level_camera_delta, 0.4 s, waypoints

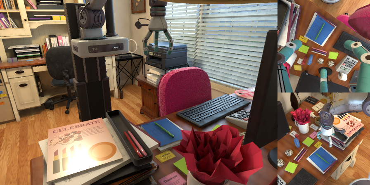R 71 112 737, -1 100 0, 87 0 50, 86, tips 0 -52 123, 42 24 123, -42 24 123. Camera 465, -1 36 93, 100 3 0

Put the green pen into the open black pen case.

R513593479499500499472t500512497i487492491m513492491
